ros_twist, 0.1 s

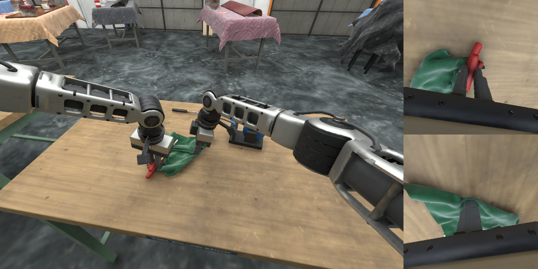R 538 42 866, -6 28 -96, -100 -6 5, 0. L 464 173 884, 6 14 -99, 21 97 15, 13. Base. Camera 122 4 1326, 73 3 -68, 5 -100 0

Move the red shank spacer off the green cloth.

right_twist: {linear: {x: 0.000, y: 0.000, z: 0.000}, angular: {x: 0.00, y: 0.00, z: 0.00}}
right_gripper: {position: 0.000}
left_twist: {linear: {x: 0.001, y: 0.012, z: 0.001}, angular: {x: 0.00, y: 0.00, z: 0.00}}
left_gripper: {position: 0.006}
cmd_vel: {linear: {x: 0.000, y: 0.000}, angular: {z: 0.00}}
